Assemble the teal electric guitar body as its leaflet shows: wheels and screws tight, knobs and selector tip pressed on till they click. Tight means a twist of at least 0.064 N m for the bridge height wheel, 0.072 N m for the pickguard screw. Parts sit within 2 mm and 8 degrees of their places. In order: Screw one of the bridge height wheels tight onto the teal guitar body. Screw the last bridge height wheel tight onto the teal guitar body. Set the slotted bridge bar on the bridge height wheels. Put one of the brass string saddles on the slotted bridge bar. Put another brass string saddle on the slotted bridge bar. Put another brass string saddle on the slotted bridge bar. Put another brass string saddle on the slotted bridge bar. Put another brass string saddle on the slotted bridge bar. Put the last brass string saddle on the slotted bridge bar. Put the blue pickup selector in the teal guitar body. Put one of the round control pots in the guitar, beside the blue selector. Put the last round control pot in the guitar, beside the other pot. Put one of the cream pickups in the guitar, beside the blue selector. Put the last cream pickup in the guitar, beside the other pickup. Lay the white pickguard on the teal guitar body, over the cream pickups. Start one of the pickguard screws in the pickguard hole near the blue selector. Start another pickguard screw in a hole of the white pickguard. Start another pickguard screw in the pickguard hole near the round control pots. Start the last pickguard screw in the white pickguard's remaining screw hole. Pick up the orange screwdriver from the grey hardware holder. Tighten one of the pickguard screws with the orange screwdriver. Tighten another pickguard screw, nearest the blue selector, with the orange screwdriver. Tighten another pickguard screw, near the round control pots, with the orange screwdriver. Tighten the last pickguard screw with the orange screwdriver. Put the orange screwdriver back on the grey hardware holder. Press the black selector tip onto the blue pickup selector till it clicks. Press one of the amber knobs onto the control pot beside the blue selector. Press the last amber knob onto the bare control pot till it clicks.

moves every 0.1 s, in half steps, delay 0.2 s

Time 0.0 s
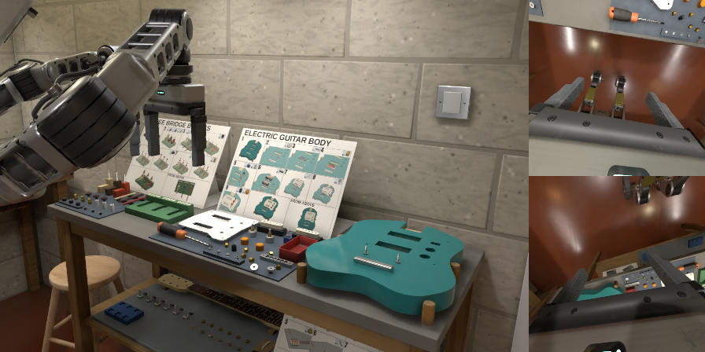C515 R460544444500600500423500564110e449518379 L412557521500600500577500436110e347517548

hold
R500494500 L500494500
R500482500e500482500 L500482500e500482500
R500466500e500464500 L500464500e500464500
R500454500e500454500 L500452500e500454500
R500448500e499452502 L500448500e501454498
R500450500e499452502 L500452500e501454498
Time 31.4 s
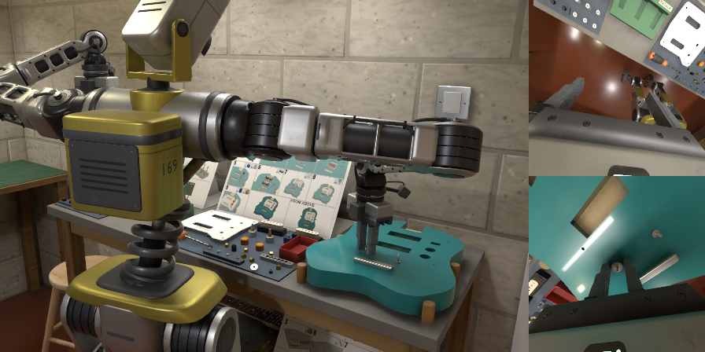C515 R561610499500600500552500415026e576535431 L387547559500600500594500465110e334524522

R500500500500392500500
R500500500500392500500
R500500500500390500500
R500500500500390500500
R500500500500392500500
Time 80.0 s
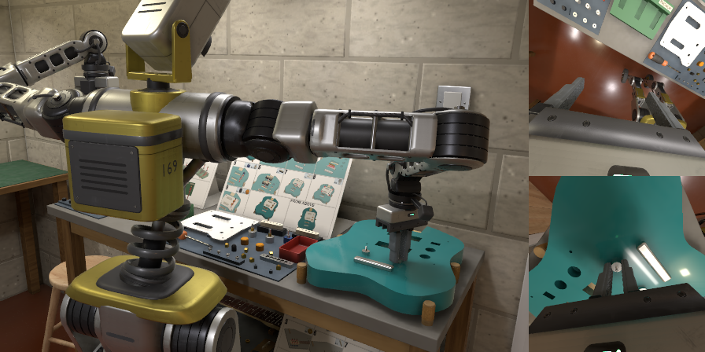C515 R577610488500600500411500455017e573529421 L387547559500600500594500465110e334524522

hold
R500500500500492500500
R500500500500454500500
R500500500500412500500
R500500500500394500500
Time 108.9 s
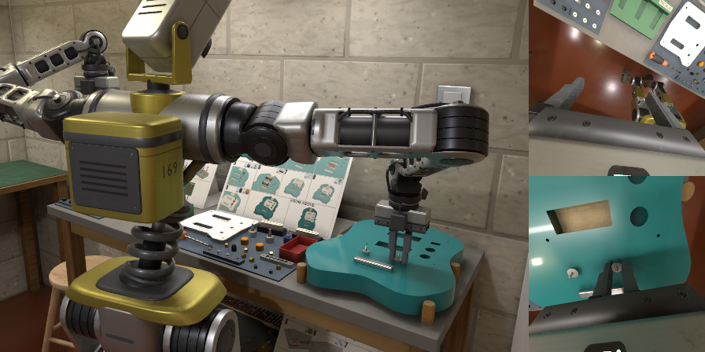C515 R577611488500600500587500450024e573527422 L387547559500600500594500465110e334524522

R498486499
R497460501
R476450509500486500500
R440464521500464500500
R415482532500450500500
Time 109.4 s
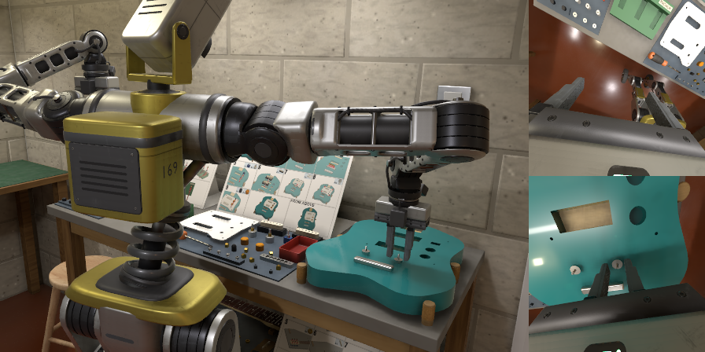C515 R577607488500600500586500449027e572525421 L387547559500600500594500465110e334524522

R405494534500444500500
R403500535500442500500
R403500535499444502500e509578557
R403500535499444502503e504578568
R403500535500444500500e497580578
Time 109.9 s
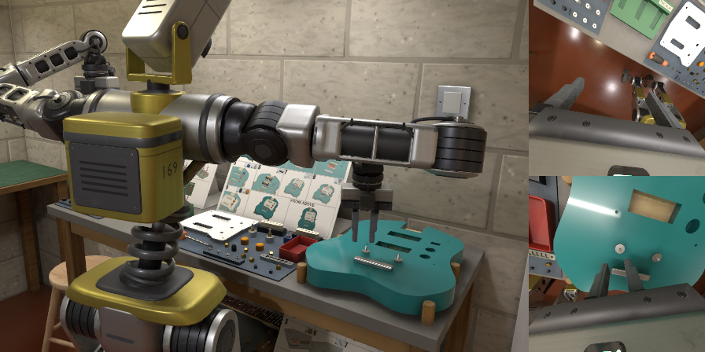C515 R555602496500600500600500492027e574536427 L387547559500600500594500465110e334524522

R402502532500444500496e489580587
R403500535500444500500e480574596
R403500535500444500500e471562601
R401500534500444500500e471534608
R404508531499444502500e472508606
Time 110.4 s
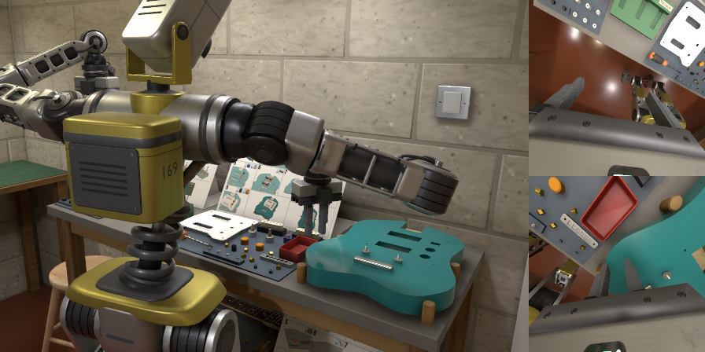C515 R528602505500600500590500544026e573557450 L387547559500600500594500465110e334524522

R413524531499446502500e468504593
R434540525500460500500e469516563
R466554513502480501503
R488546503
R498524499499502502496
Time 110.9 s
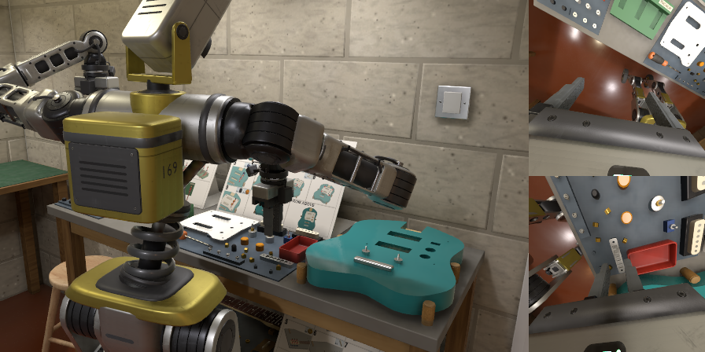C515 R504607514501600500558500581026e564563475 L387547559500600500594500465110e334524522

R500506500500502500500
hold
hold
hold
hold
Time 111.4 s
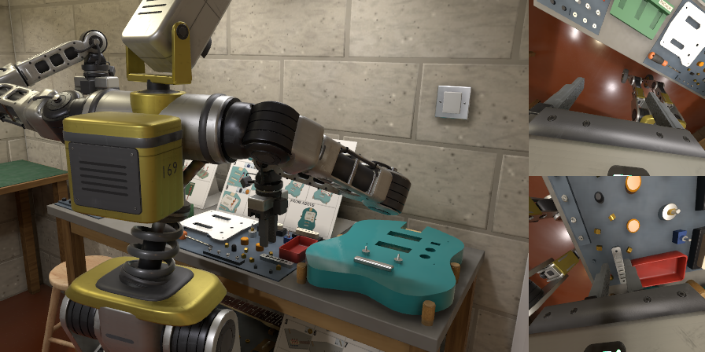C515 R503613514500600500556500583025e563566475 L387547559500600500594500465110e334524522

hold
R518502489
R532508477500502500500
R526528481
R512546492
R503546499
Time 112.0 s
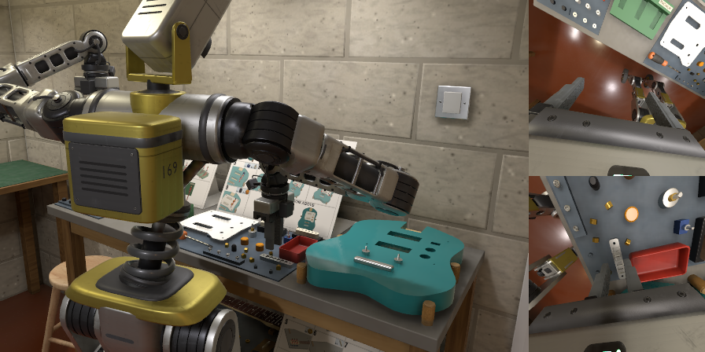C515 R507614511500600500557500582025e565565471 L387547559500600500594500465110e334524522

R500534500
R500518500
hold
hold
R500500500500500500475
